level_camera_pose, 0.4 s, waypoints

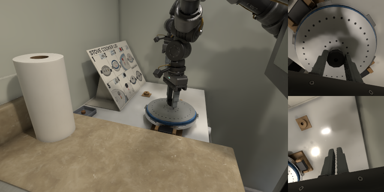R 143 231 917, 0 100 0, 38 0 92, 6. L 127 302 592, 0 100 0, -31 -1 95, 37. Base. Camera 391, 2 43 90, 100 -4 0
R536558479500600500538500592006 L532575398500600500469499595037 B500500500

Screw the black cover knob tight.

R536558479500600500538500592008 L532576398500600501521499598000
